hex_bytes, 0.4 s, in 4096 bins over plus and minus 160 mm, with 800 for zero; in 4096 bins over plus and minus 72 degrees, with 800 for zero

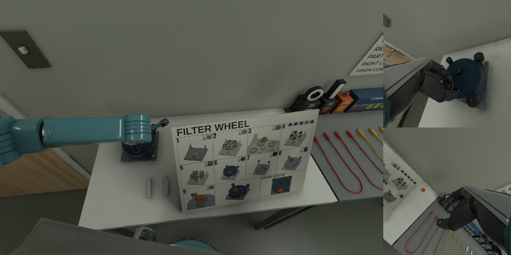R 507 278 260, 0 100 0, -21 0 98, 34, tips 15 22 125, 24 72 125, 6 71 125. L -206 540 341, 0 100 0, 76 0 -64, 29, tips 16 -24 125, 24 -67 126, 6 -68 126. Base. Head 10 52. Camera 621, 0 79 61, 100 0 0

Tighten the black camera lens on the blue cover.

800800800800800800A3E8008008008008008008008008007FD7F38117F97FED26DFA8087537DC7F67FA7F17FF8207F1800800800800800
